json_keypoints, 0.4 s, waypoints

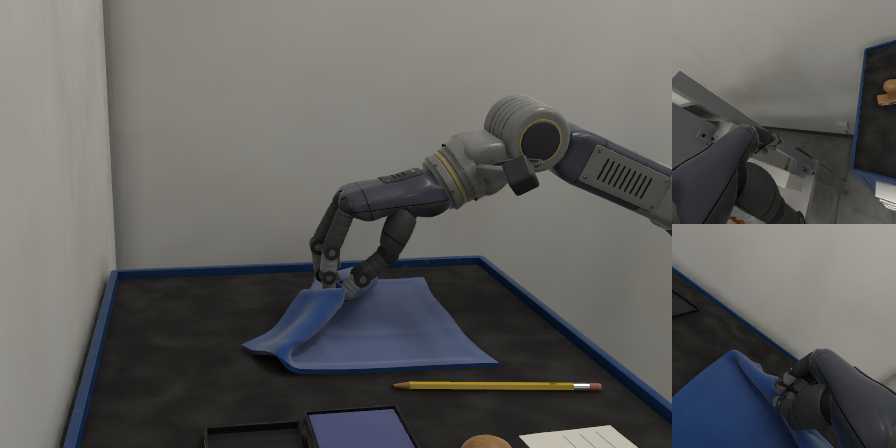R 421 -606 46, 27 -28 -92, 64 -67 39, 0, tips 17 44 123, 22 59 126, 4 54 125, -12 50 122, -28 52 109. L 567 -59 213, 0 0 -100, -100 0 0, 96, tips 15 12 123, 21 -106 124, 4 -106 125, -13 -107 122, -28 -104 102. Camera 1091 -146 301, -80 -56 -23, -57 82 1
{"right": {"points": [389.2, -572.3, 156.8, 414.9, -598.8, 42.2, 427.7, -612.2, 49.9], "thumb": [17.3, 44.0, 122.5], "index": [22.1, 59.1, 126.1], "middle": [4.2, 53.8, 125.1], "ring": [-12.2, 50.1, 121.8], "little": [-28.0, 52.1, 109.3]}, "left": {"points": [567.2, -59.6, 333.4, 508.9, -59.4, 213.5, 624.9, -59.3, 213.3], "thumb": [15.0, 12.0, 123.1], "index": [21.1, -105.6, 124.2], "middle": [4.0, -106.2, 125.3], "ring": [-12.6, -106.9, 121.5], "little": [-28.2, -104.3, 102.2]}}

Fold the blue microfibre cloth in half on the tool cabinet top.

{"right": {"points": [373.7, -543.2, 148.9, 407.1, -577.4, 38.4, 419.3, -590.2, 47.8], "thumb": [21.8, 81.2, 98.6], "index": [19.2, 32.4, 113.7], "middle": [4.9, 42.5, 119.2], "ring": [-12.2, 50.6, 121.8], "little": [-27.9, 52.1, 109.3]}, "left": {"points": [567.0, -59.5, 333.5, 508.9, -59.5, 213.5, 624.9, -59.3, 213.4]}}
